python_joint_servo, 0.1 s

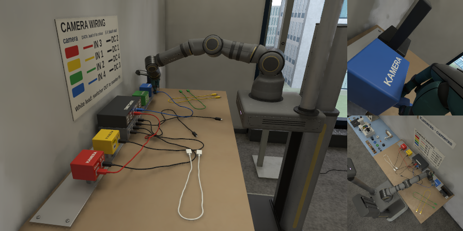R joints 17 72 20 44 117 -72 -65, 621 -198 69, 10 -5 -99, -16 -99 4, 0, tips 4 34 102, 16 52 105, 6 38 52. Torso joints 593. Base. Camera 330 1073 495, 13 -90 -41, -99 -14 1
arm.servo_j([0.289, 1.258, 0.355, 0.768, 2.042, -1.263, -1.126])
arm.gripper.move(0.000)
arm.move_thumb(0.004, 0.034, 0.102)
arm.move_index(0.016, 0.052, 0.105)
arm.move_middle(0.006, 0.038, 0.052)
torso.move(0.593)
base.move(0.000, 0.000, 0.000)

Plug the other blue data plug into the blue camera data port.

arm.servo_j([0.270, 1.303, 0.361, 0.681, 2.045, -1.277, -1.165])
arm.move_thumb(0.011, 0.049, 0.096)
arm.move_index(0.017, 0.029, 0.095)
arm.move_middle(0.005, 0.038, 0.052)
